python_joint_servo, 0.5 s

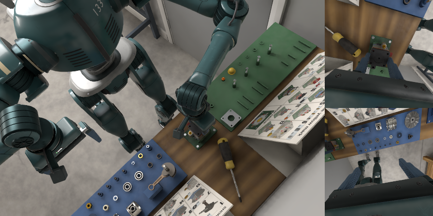R joints 95 57 -65 121 -71 113 -111, 348 -229 298, 0 0 -100, 0 -100 0, 110. L joints 70 26 -77 99 -107 96 -20, 441 71 81, 0 0 -100, -100 0 0, 49. Torso joints 480. Base. Camera 692 -94 888, -42 14 -89, 66 72 -20
right.servo_j([1.663, 0.989, -1.129, 2.118, -1.236, 1.978, -1.931])
right.gripper.move(0.110)
left.servo_j([1.222, 0.450, -1.344, 1.729, -1.869, 1.683, -0.341])
left.gripper.move(0.049)
torso.move(0.480)
base.move(0.000, 0.000, 0.000)

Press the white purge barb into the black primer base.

left.gripper.move(0.064)
